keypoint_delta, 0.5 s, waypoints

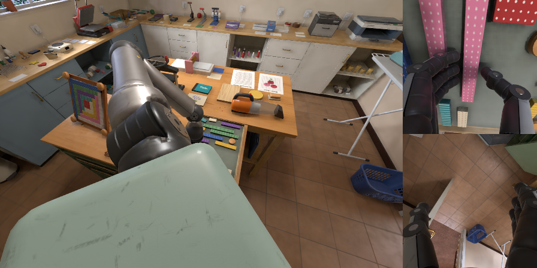R 462 285 -247, 0 100 0, -44 0 90, 126, tips 0 -75 145, 23 74 147, 0 74 147, -23 74 147. L -31 696 369, -1 100 -4, 31 4 95, 32, tips 0 26 145, 23 -24 147, 0 -24 147, -23 -24 146. Base. Head 64 52. Camera 728, 0 79 62, 100 0 0

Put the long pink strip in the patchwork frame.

R500500500 L498511500499500496502501505t500498500i500503500m500502500r500501501 B500500500 E500500
